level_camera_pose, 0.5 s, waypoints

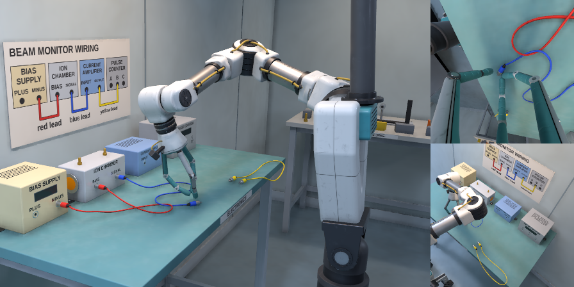R -55 480 1263, 33 93 15, -47 2 88, 17, tips 0 -31 199, 6 3 200, -6 3 199. Base. Camera 525, 1 26 97, 100 -4 0
R486620566533593515453502588017t500500500i500500500m500500500 B500500500

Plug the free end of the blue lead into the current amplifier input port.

R487629567533593516452502588016m501500500
